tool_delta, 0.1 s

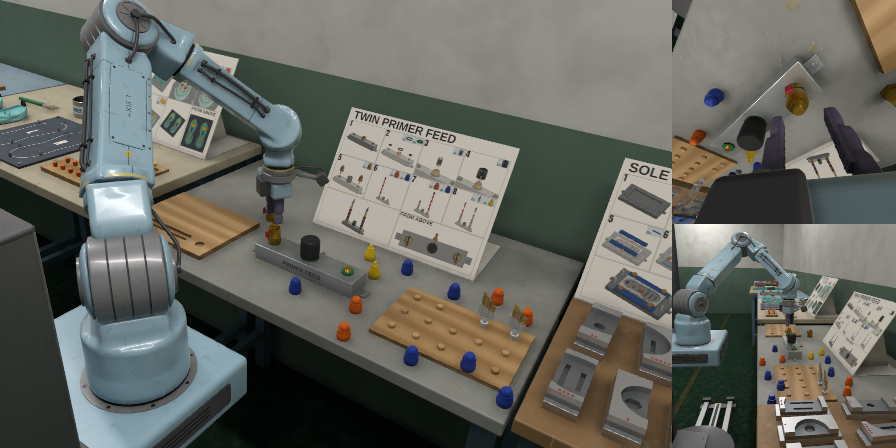R -85 554 1049, 0 100 0, -43 0 90, 40. Base. Camera 662, 3 47 88, 100 -7 0

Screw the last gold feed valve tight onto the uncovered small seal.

R496501495500500482500 B500500500
